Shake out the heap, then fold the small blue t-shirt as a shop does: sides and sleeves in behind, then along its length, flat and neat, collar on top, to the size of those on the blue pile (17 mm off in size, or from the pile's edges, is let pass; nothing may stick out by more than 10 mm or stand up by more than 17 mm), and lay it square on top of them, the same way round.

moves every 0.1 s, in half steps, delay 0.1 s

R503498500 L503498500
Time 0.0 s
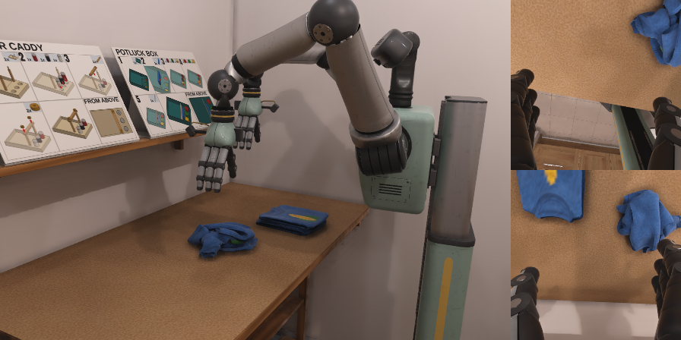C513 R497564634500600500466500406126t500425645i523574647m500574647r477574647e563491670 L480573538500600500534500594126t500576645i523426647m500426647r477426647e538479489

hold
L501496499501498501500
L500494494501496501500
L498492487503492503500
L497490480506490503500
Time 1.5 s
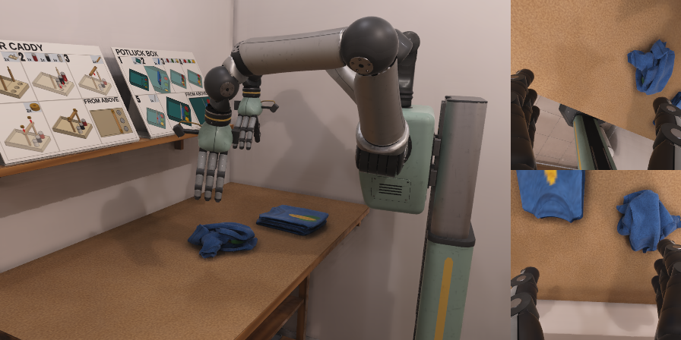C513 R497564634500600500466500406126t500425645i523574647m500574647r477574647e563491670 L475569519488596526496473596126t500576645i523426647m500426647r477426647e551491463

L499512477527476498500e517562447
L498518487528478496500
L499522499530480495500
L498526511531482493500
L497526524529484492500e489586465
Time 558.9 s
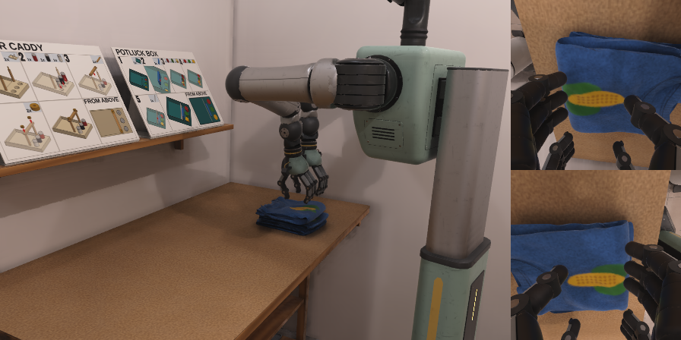C513 R552611659506599491588490454063t500459645i523540647m500540647r477540647e609503685 L539610635516598509414509550063t500541645i523460647m500460647r477460646e493515569

hold
hold
R501508499503502506500 L501508496502500504500
R501518499505502510500 L501520496502500510500
R503520497505500510500 L501524496502498513500
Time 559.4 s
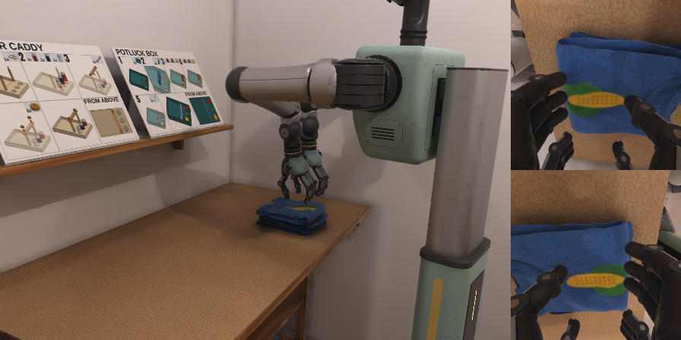C513 R552612659506599491588491453063t500459645i523540647m500540647r477540647e609503685 L539611635515598509414509549063t500541645i523460647m500460647r477460646e493515569

R501518499506500508500 L498520496502498513500
R503520497506500508500 L500520494500500511500
R501520496505500510500 L500518494502500510500
L498510496502498507500
L500502497
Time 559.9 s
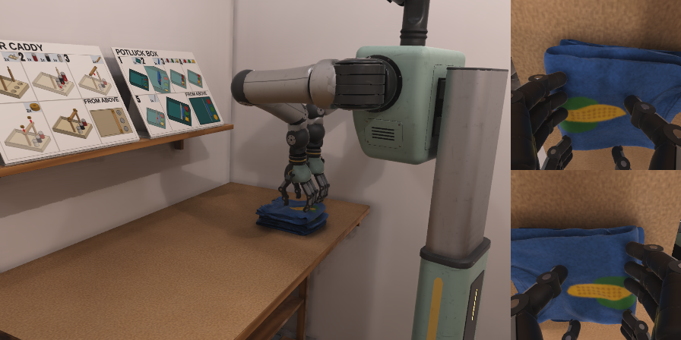C513 R553617659498600495588499453063t500459645i523540647m500540647r477540647e612507686 L539617635506599510413500549063t500541645i523460647m500460647r477460646e497517572

hold
hold
R501502499 L500502497
R503506497 L500506497
R503508497 L500508497
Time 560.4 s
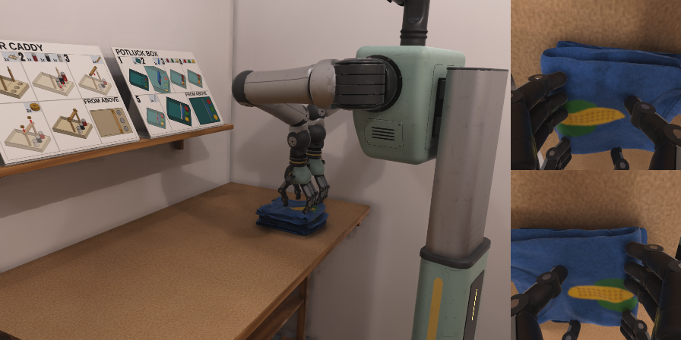C513 R553618659497600496588501453063t500459645i523540647m500540647r477540647e613507686 L539619635503599510412498548063t500541645i523460647m500460647r477460646e497517573

R500506497 L500508497
R500506497 L501508496
R500508497 L503508497
R503508497 L503506497
R503508497 L500506497
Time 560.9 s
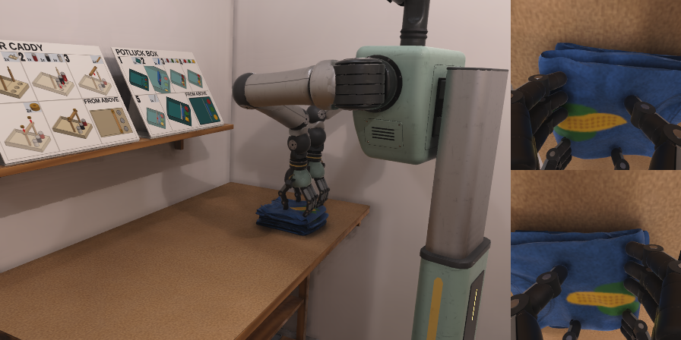C513 R553621659497600496588501452063t500459645i523540647m500540647r477540647e612509686 L539621634503599510412498548063t500541645i523460647m500460647r477460646e497519573

R501508496 L500508497
R500506497 L501510496
R500506497 L501510496
R500508497 L501508496
R503510497 L501508496i500499500
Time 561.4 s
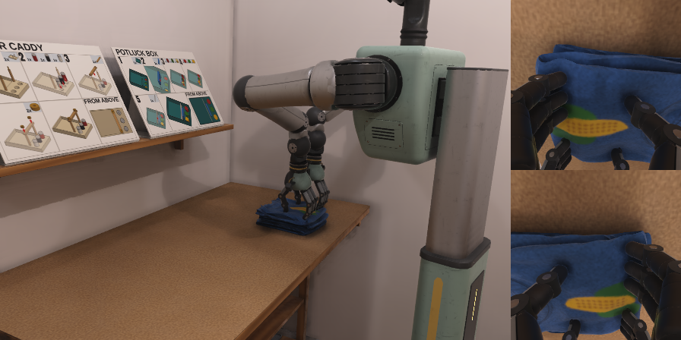C513 R553623659497600496588501453063t500459645i523540647m500540647r477540647e612510686 L539624634503599510412498548063t500541645i523460647m500461647r477460646e498521573

R501510499 L500510497i500499500m500499500r500499501
R501510499 L500510497
R500496497i500501500 L500498497m500498500
Lt500501500
hold
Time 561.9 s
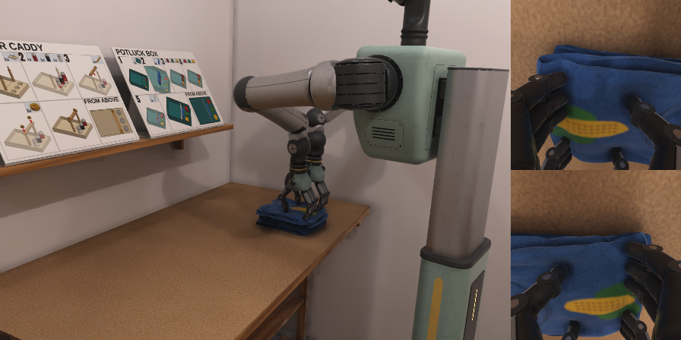C513 R553624658497600496588501453064t500459645i523540647m500540647r477540647e612511686 L540624634504599510412499548062t500541645i523461646m500461646r477460647e498521573

L500500497m500498501
Li500498501
Lm500498501
Lr500501500
Li500499500
R499502499 L500502497r500501499
R500504497 L500504497m500497500
hold
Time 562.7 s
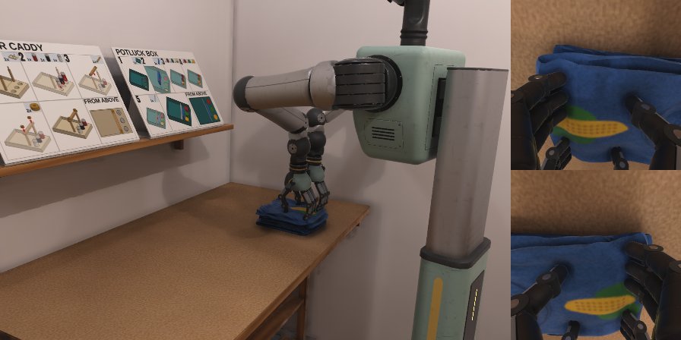C513 R553624659497600496588501453064t500459645i523540647m500540647r477540647e612511686 L539624634504599510412498548063t500542645i523460647m500460647r477460647e498521573

hold
hold
R501504499 L500504497
Ri500501500 Li500499500
R500504497
Rt500499500m500499500 L500504497r500500501
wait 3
Rt500499499
hold
hold
R500496497t500499500 L500498497
R500488497 L500488497m500497501
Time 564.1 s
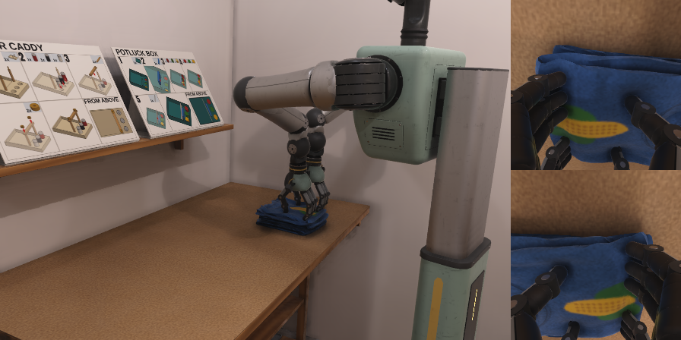C513 R553625658497600496588501453064t500458644i523540646m500540646r477540647e611511686 L539625634504599510412499548064t500542645i523460647m500460646r477460647e498522573

R500480497 L500478497
R503472497 L500472497
R503468497t500501500 L503468497i500501500m500500499
R503468497 L503468497m500502500
R501470499i500499500 L501470499m500502500
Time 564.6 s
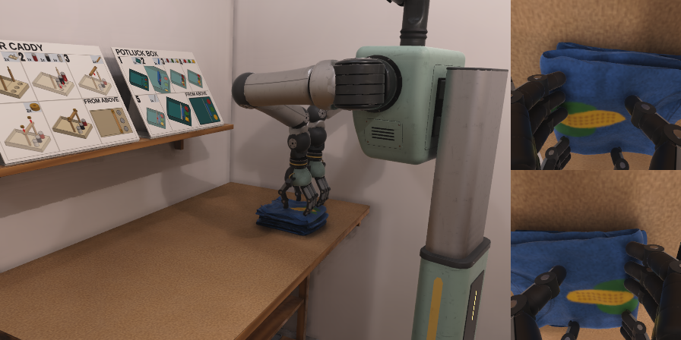C513 R553619659496600496588501453064t500458644i523540647m500540647r477540647e613508687 L539619634503599510412498548066t500542645i523459647m500458647r477460647e497518573

R499472499 L500474500
R497478497 L499480499
R497486497 L500484497
R500492497
hold
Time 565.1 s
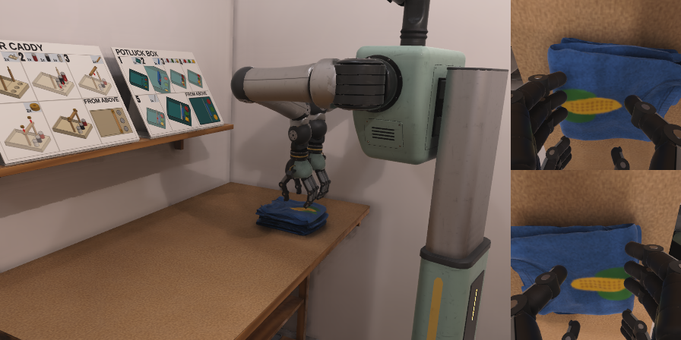C513 R553613659496600496588501452064t500458644i523540647m500540647r477540647e615505687 L539613635503599510412498548064t500542645i523460647m500460647r477460647e496515572

hold
hold
R490500505501500501500 L489498503
R479500511 L476498508499500501500
R467498518500502503500 L465500514499500504500
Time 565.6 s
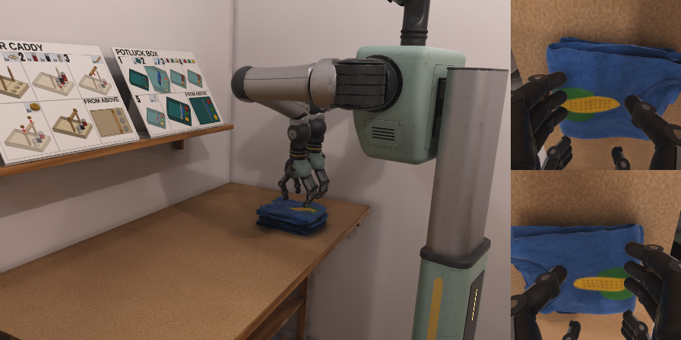C513 R552613660496600496588502452064t500458644i523540647m500540647r477540647e614505687 L538613635503599510412498548064t500542645i523460647m500460647r477460647e496515572

R458498524500502503500 L461502518
R458498527500500503500 L460500520500500503500
R460500523502500504500e471496492 L460500520499498504500
R463502522e471498492 L461502518499498504500
R464502521502502504500 L462504517500500506500
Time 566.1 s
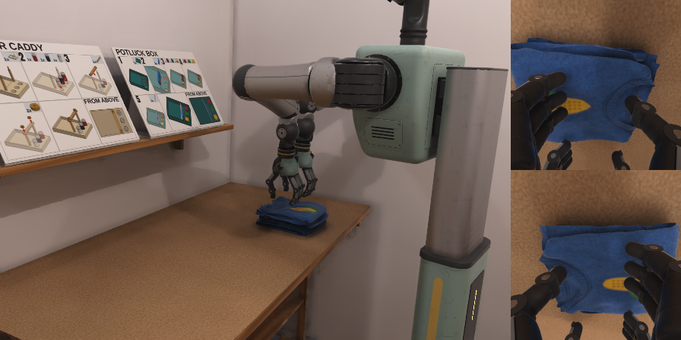C513 R541613667493600496588504452064t500458644i523540647m500540647r477540647e609505685 L527613641500600508412496548064t500542645i523460647m500460647r477460647e497513574

R465508520503502506500 L462510517502500507500
R465514520504500507500 L465514517502500507500
R468520517506500505500 L467520515503500508500
R472520512506500505500 L471522514504500507500
R476518508506500505500 L476518511503498506500
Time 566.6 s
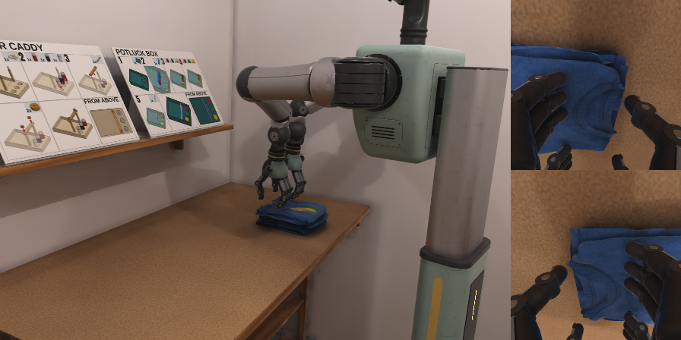C513 R532617672490599499587509451064t500458644i523540647m500540647r477540647e603508684 L518617646494599509413491548064t500542645i523460647m500460647r477460647e500515576

R486514506 L482512505
L493506502500500503500
R499500499
hold
hold
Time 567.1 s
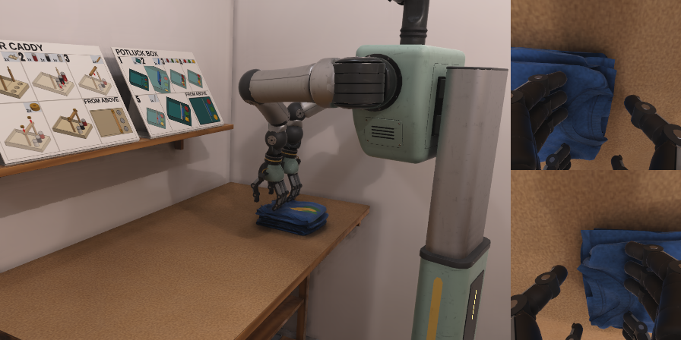C513 R528620674487599501587512452064t500458644i523540647m500540647r477540647e601510683 L514620648491599510413488547064t500542645i523460647m500460647r477460647e502517577

hold
R500500497 L498500496
R501504499 L500504497
R501506499 L500506497
R501506499 L501506496
R501506499 L501506496
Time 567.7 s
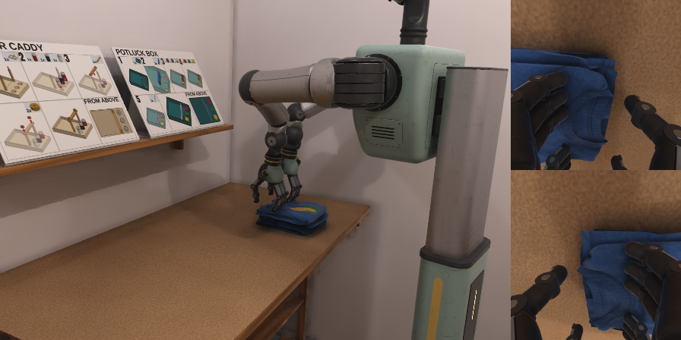C513 R528621674487599501587512452064t500458644i523540647m500540647r477540647e600511683 L514621648491599510413487547064t500542645i523460647m500460647r477460647e502517577

R503504497 L500506497
R501504496 L500504497
R500506497 L500504497
R500506497m500501500 L500506497
R500506497m500501500 L500508497
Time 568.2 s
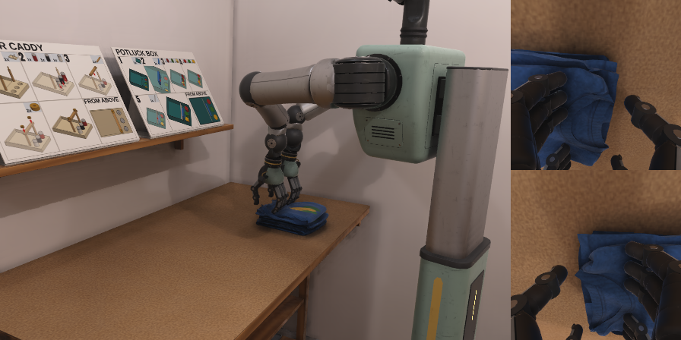C513 R528623674487599501587512452063t500458644i523540647m500539647r477540647e600512682 L514623648491599510413488547064t500542645i523460647m500460647r477460647e502518577

R500498497 L500498497m500500499
Lr500500499
Ri500501500 L500498497i500499500
hold
hold
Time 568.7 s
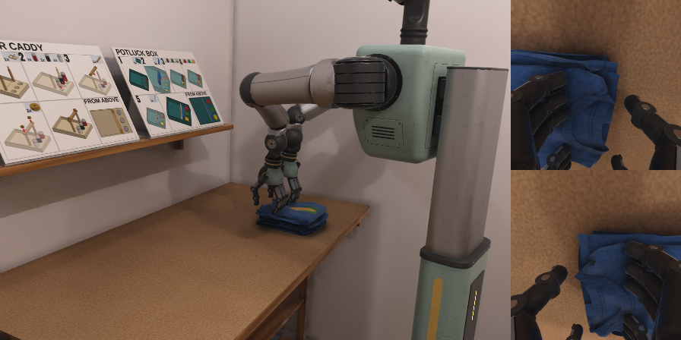C513 R528624674487599501587512452064t500458644i523540647m500539646r477540647e600512682 L514623648491599510413488547064t500542645i523460647m500460646r477460646e502519577

hold
Rm500502500
Rr500501500 Lm500500501
R501500499i500499500
L500500497
R500500497
R500500497
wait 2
Rm500501501
R500500500 L497500497m500501500
R499500501 L496500499
R496500502501500501500 L496498499
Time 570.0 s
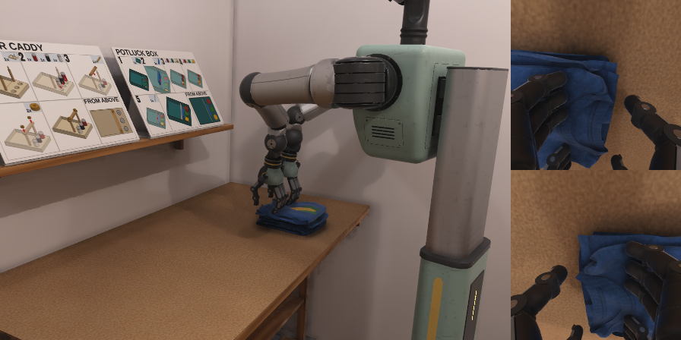C513 R528624675487599501587512452064t500458644i523540646m500540647r477540646e600512682 L514624648491599510413488547064t500542645i523460647m500460647r477460646e502519577

R496500502 L494498500r500500501
R496498504 L492500500
R495498506m500499500r500499501 L490500502
R493500507 L490498502m500501499
R492500509 L489498503
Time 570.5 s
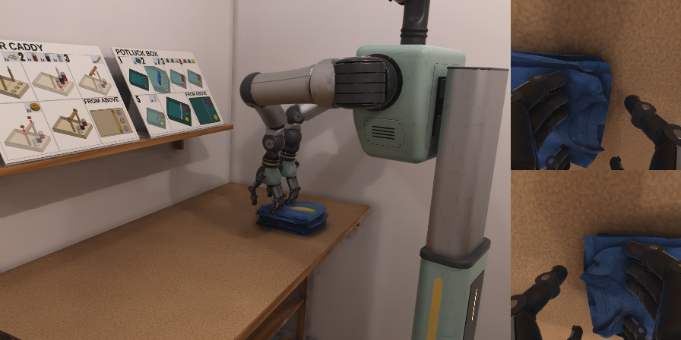C513 R527624676487599501587512452066t500458644i523540646m500542647r477541647e599512682 L512623649491599510413488547064t500542645i523459647m500460647r477459647e502519577

R492498509m500498499r500498500 L489498503
R492498506m500497499 L490498502r500501500
R494498503 Li500501500
L499500499
Rr500498499 Lm500499501r500502500
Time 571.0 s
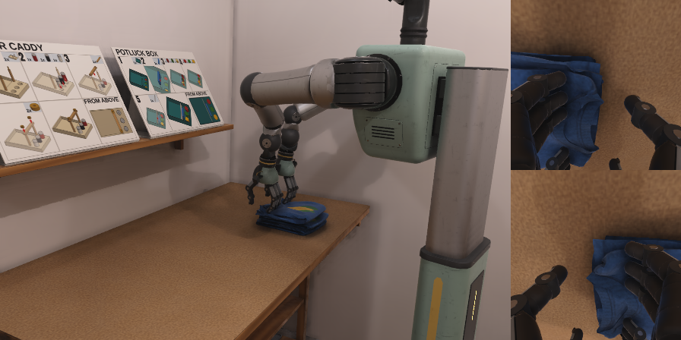C513 R525624678487599501587512452064t500458644i523540647m500540646r477541647e598512682 L509623650491599510413488547063t500542645i523459647m500461646r477459647e503519578

Rr500497499
L500498497r500502499
L500498497
Rr500499500
Rm500500501 Lr500499500
R501500499 L500500497501500499500
R500502500500500500500r500500501 L499502499
R499502501 Li500501500
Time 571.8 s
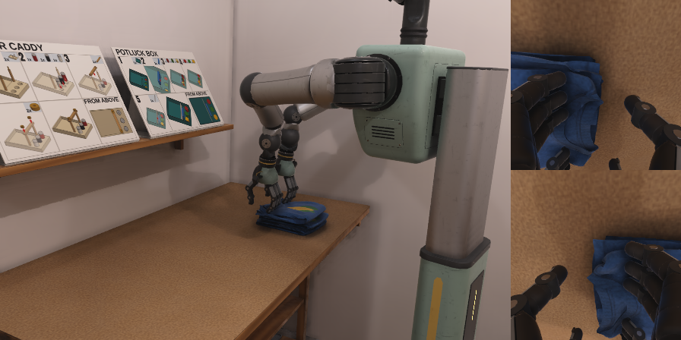C513 R525624678487599502587512452064t500458644i523540647m500540647r477539646e598512682 L509624650492599510413488547064t500542645i523460647m500460647r477461646e502519577

R499502501 L496500499
R499502504500500500500m500499500 L494500500
R497500506 L493502502
R497500506 L494502503
R496502504r500499499 L493500504m500501499
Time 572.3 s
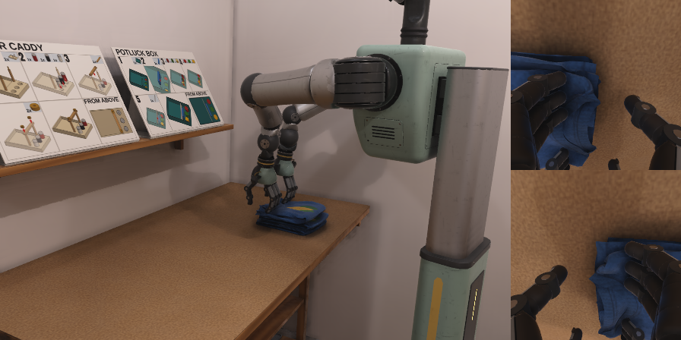C513 R525624679487599501587512452064t500458644i523540647m500540647r477540647e597513681 L508624651492599510413488547065t500542645i523460647m500459647r477460646e503519578

R493502504 L493500504i500502500m500502499r500500501
R493500504 L496500504
R494500503m500498499r500499500 L497500503m500502500
R494500500 L497500500
hold
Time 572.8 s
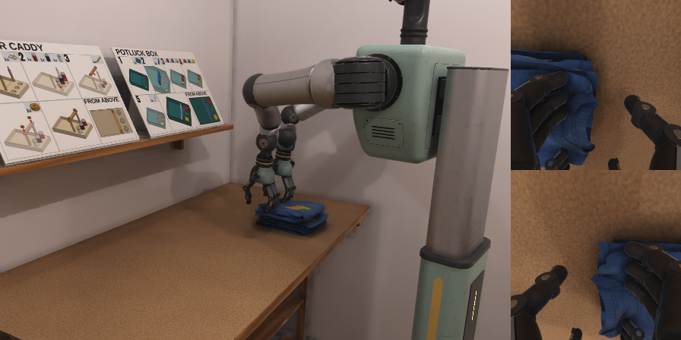C513 R523624681487599501587511452064t500458644i523540647m500540647r477540646e596513681 L507624652492599510413488547064t500542645i523460647m500460646r477459647e504520579

R499500499 Lr500501500
Li500501500
Lm500502501
hold
Rr500498501 Lr500501499
R499498499m500499501
R500478500 Lr500501499
R500458500 Li500500501r500501500
R507454493
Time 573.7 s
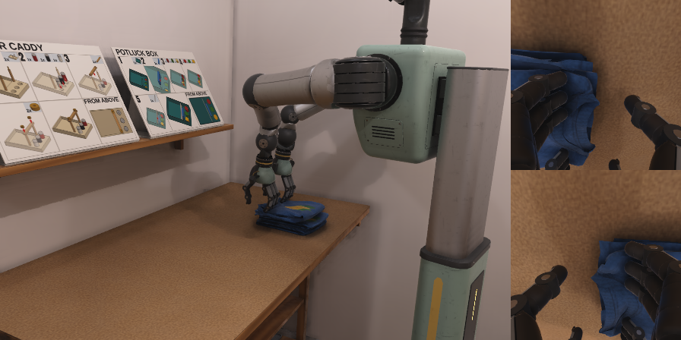C513 R523624681487599501587511452064t500458644i523540647m500540647r477541647e596512681 L507624652492599510413488547064t500542645i523460647m500460647r477460646e504520579

R515462484t500501501i500499500
R533472465503498500500 Li500501500
R551480449m500499499r500499499
R564486434501500499500t500502500i500499500 Li500501499
R572488423501500499500t500506499i500497500m500497499r500497499e539490511 Li500500499
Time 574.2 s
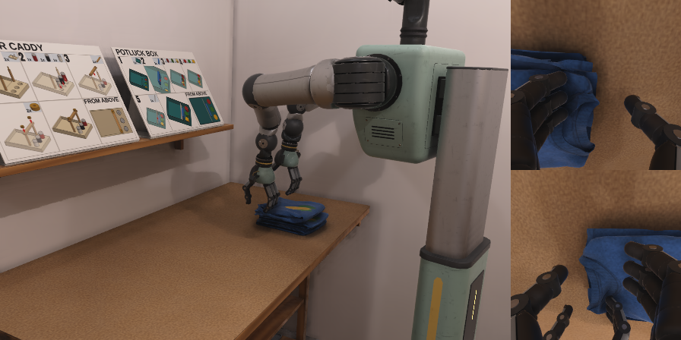C513 R528614676487599502587513453062t500459645i523539647m500539647r477539647e604507684 L507624652492599510413488547064t500542645i523460647m500460647r477460646e504520579

R568490419501498499500t500502500i500498500m500499500r500499500e524490506 Lm500501499
R562494419501498499500t500504499i500497500m500497500r500497500e516496504
R551500422504500501500t500499500i500499500m500500501r500500501
R539506424506500503500t500498500i500501500m500501500r500501500 Lm500501500
R524516424506500505500m500502500r500502500
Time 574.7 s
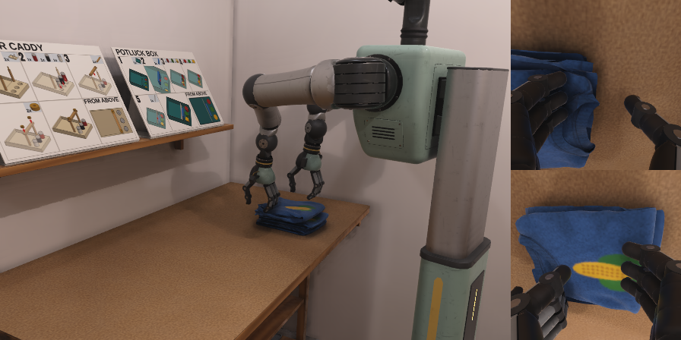C513 R547612654486599505587514453055t500463645i523537647m500536646r477536646e611506686 L507624652492599510413488547064t500542645i523460646m500460646r477460646e504520579

R516526430506500508500i500501500 Lr500500501
R509526443506500508500i500501500
R504520457m500501500r500501500
R502512474503500503500 Lm500501501r500501500
R502504489
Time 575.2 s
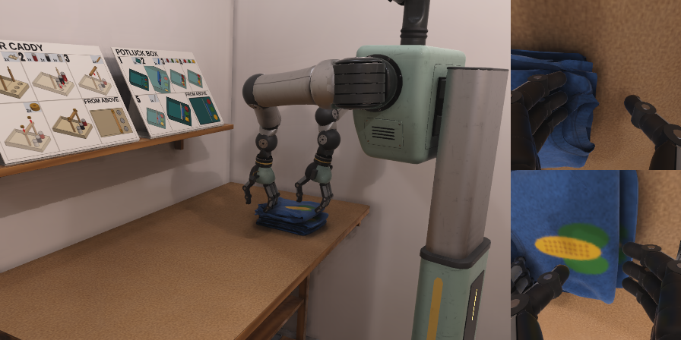C513 R551618638480598510586522454059t500461645i523538647m500538646r477538646e603512683 L507624652492599510413488547064t500542645i523460646m500460646r477460647e504520579

hold
Li500500501
L500498497
L501480499
L501458499501502501500i500501500
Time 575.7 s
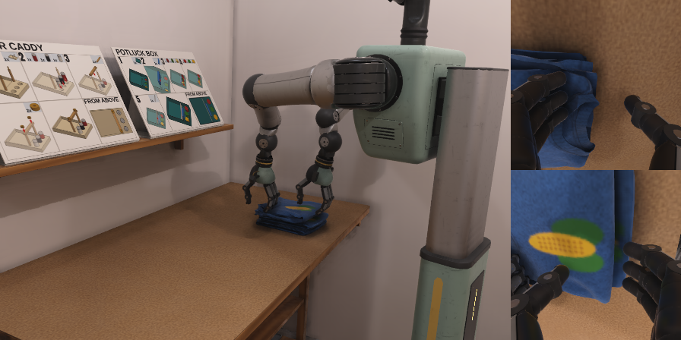C513 R552619637480597510586523454060t500461645i523538647m500538646r477538646e602512683 L507624652492599510413488547064t500542645i523460647m500460647r477460647e504520579

L500456494503512500500
L498466487504524498500m500499500
L494476478504530498500r500499500
L493480469506532500500i500499500
L492484462507534498500
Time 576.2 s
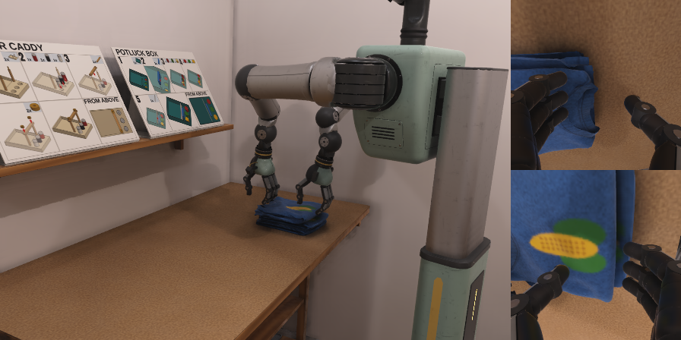C513 R552618637480597510586523454060t500461645i523538647m500538646r477538646e602512683 L506616651494599513419487557063t500542645i523460647m500461647r477460647e498513574

L492486456506534497500
L493488455504534498500
L496490458504534498500
L496494461507534498500e470482459
L496496466507532498500e475486463
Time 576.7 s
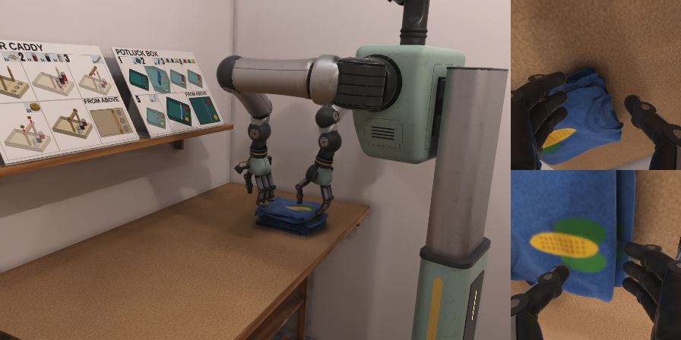C513 R552618637480597510586523454060t500461645i523538647m500538646r477538646e602512683 L504612640500598520443484581064t500542645i523460647m500460647r477460647e487508561

L499498466506532503500
L503500470507532504500
L505500472507534504500
L506500470507534504500
L510500471507532504500
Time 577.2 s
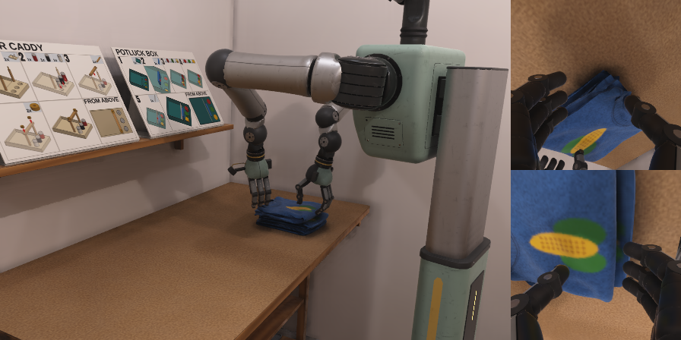C513 R552619637480597510586523454060t500461645i523538647m500538646r477538646e602512683 L504612632505597525472478593064t500542645i523460647m500460647r477460647e481504552

L513502468507532504500
L515500470507532504500
L516500471507532504500
L519504471509532505500
L520504472509532505500
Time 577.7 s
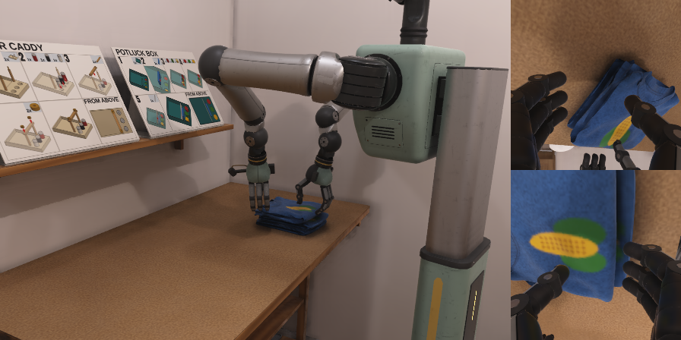C513 R552618637480597510586523454060t500461645i523538647m500538646r477538646e602512683 L507612625510595529502471596064t500542645i523460647m500460647r477460647e477503545

L523506472507532504500e495496487
L525508471507532504500
L525508474507532504500
L523508478506528503500e494512486
L519508482506522503500e494520486
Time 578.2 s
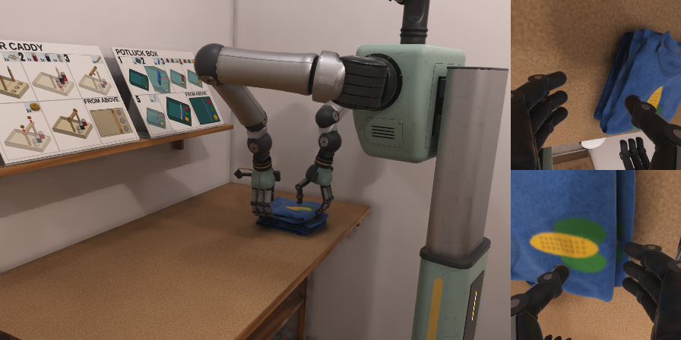C513 R552618637480597510586523454060t500461645i523538647m500538646r477538646e602512683 L513614618514594532529465589064t500542645i523460647m500460647r477460647e476502540

L514506488504516501500e494520486
L508502494e495512490
L503500497500502500500e500510500
hold
hold
